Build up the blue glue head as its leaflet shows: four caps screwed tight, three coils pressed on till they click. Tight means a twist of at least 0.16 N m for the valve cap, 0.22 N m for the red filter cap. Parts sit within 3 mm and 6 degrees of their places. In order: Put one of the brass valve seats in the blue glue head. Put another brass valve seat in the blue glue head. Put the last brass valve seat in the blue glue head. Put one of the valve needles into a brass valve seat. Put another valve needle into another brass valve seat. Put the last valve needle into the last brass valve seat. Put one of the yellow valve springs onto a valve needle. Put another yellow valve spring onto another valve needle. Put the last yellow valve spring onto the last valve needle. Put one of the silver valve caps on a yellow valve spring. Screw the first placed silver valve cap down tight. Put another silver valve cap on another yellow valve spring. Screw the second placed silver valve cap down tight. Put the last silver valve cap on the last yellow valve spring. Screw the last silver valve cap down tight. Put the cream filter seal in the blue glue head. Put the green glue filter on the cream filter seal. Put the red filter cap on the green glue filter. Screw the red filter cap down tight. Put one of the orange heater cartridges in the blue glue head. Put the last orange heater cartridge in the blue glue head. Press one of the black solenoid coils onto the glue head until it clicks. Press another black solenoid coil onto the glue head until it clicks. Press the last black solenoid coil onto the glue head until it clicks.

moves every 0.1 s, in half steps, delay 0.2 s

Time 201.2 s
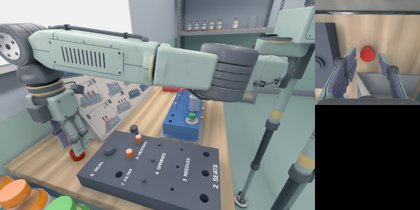C529 R442567322500600500405500532047e530522314

R498522502
R498516500
R500510500
R502506500
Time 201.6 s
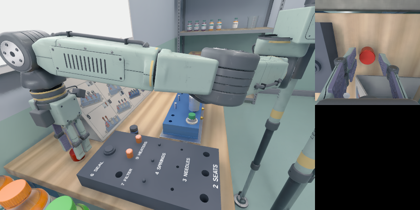C529 R442571322500600500405500532047e530525313

hold
hold
R500500500500500500476
hold
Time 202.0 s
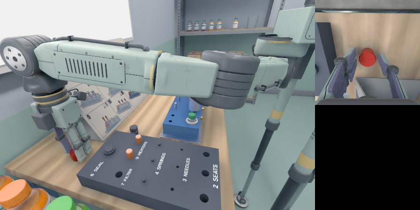C529 R442572322500600500405500532047e531525313

hold
hold
hold
hold
